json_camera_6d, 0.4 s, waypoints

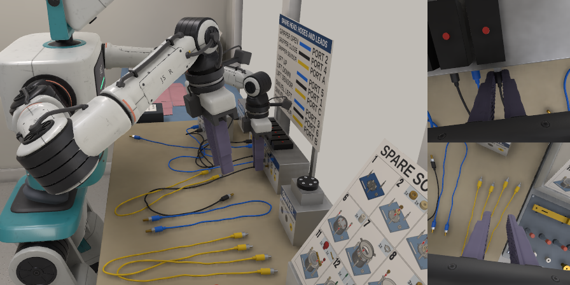R 18 40 829, 18 85 49, 40 40 -83, 27. L 136 68 1272, 6 89 45, 17 43 -89, 12. Base. Camera 1497, 1 -90 -43
{"right": {"position": [0.018, 0.040, 0.829], "rotation": [0.901, -0.343, 0.266, 0.395, 0.396, -0.829], "gripper": 0.027}, "left": {"position": [0.136, 0.068, 1.272], "rotation": [0.984, -0.124, 0.125, 0.167, 0.433, -0.886], "gripper": 0.012}, "base": [0.000, 0.000, 0.000]}

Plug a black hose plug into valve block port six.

{"right": {"position": [0.018, 0.042, 0.829], "rotation": [0.901, -0.342, 0.266, 0.395, 0.397, -0.829], "gripper": 0.027}, "left": {"position": [0.146, 0.067, 1.274], "rotation": [0.984, -0.129, 0.122, 0.167, 0.432, -0.886], "gripper": 0.000}, "base": [0.000, 0.000, 0.000]}
